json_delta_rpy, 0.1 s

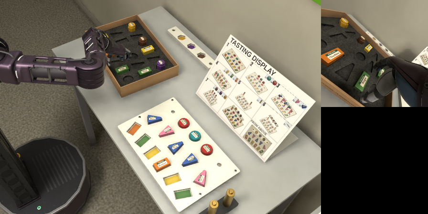R 522 -126 96, 0 -1 -100, 100 -9 1, 71, tips 13 -3 104, 20 81 105, 5 81 105, -9 34 55, -18 33 50. Base. Camera 82 -1121 1119, 34 52 -78, 83 -55 0

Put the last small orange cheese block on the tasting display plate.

{"arm": {"position": {"x": 4.8, "y": 22.1, "z": 0.0}, "grip": 0.88}}
